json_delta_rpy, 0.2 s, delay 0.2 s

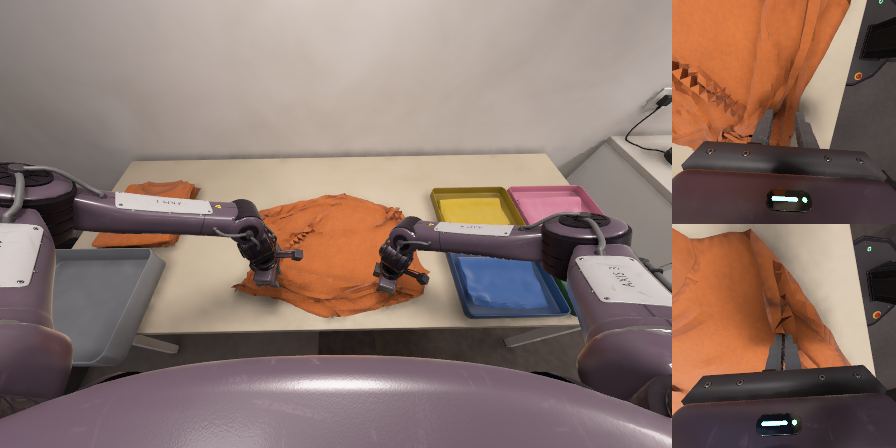R 410 -166 32, 0 0 -100, -94 34 0, 2. L 408 172 103, 1 -1 -100, -100 5 -1, 31. Base. Head 0 55. Camera 127 -16 793, 57 1 -82, 0 -100 -1

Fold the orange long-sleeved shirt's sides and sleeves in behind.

{"right": {"grip": 0.05}, "left": {"position": {"x": -0.5, "y": -1.1, "z": 0.0}, "rotation": {"roll": 0.2, "pitch": -0.2, "yaw": -0.7}, "grip": 0.29}}
